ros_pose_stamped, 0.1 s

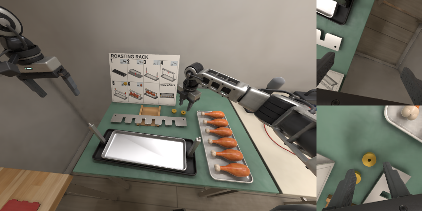R 519 -183 71, 0 0 -100, -84 -55 0, 45. L 449 337 251, 0 0 -100, 0 100 0, 110. Base. Head -4 46. Camera 120 -5 498, 69 -5 -72, -7 -100 0
right_pose: {position: {x: 0.5194, y: -0.1834, z: 0.0706}, orientation: {x: 0.879, y: -0.477, z: 0.000, w: 0.000}}
right_gripper: {position: 0.0454}
left_pose: {position: {x: 0.4495, y: 0.3374, z: 0.2515}, orientation: {x: -0.001, y: 1.000, z: -0.001, w: 0.000}}
left_gripper: {position: 0.1100}
base: {forward: 0.0000, left: 0.0000, turn_left: 0.000}
head: {pan: -0.070, tilt: 0.801}

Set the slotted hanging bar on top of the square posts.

right_pose: {position: {x: 0.5194, y: -0.1824, z: 0.0366}, orientation: {x: 0.879, y: -0.477, z: -0.001, w: 0.000}}
left_pose: {position: {x: 0.4496, y: 0.3373, z: 0.2514}, orientation: {x: -0.001, y: 1.000, z: 0.000, w: 0.000}}
base: {forward: -0.0001, left: 0.0000, turn_left: 0.000}
head: {pan: -0.068, tilt: 0.798}
